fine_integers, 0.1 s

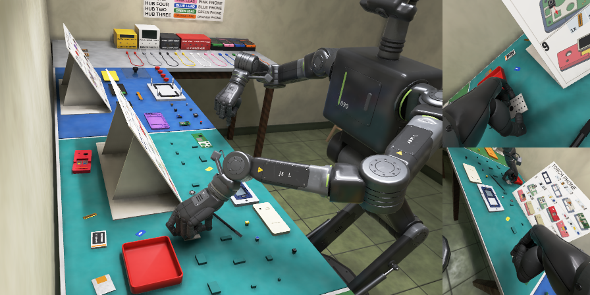R 358 -283 99, 0 1 -100, 82 57 0, 0, tips 21 44 80, 17 48 125, 6 43 75, -10 40 66, -22 39 60. L 640 140 5, 0 0 -100, -100 1 0, 22, tips 16 -20 107, 17 -71 108, 6 -43 74, -10 -40 66, -22 -39 60. Base. Camera 908 790 634, -39 -79 -47, -92 39 12
35839,-28339,9882,-14544,-27776,-47,0,2115,4392,8031,1712,4806,12462,613,4315,7477,-981,3995,6598,-2244,3859,5954,63964,13956,531,-22139,22277,63,2231,1643,-2005,10719,1658,-7141,10831,625,-4331,7406,-998,-3999,6613,-2155,-3934,5951,0,0,0

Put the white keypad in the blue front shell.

35845,-28342,9874,-14544,-27774,-48,0,2096,4411,8092,1646,4805,12464,612,4314,7466,-984,3986,6669,-2220,3849,5998,63960,13957,483,-22137,22277,75,2101,1654,-2068,10598,1752,-7029,10702,625,-4331,7106,-998,-3999,6313,-2055,-3934,5751,6,6,1
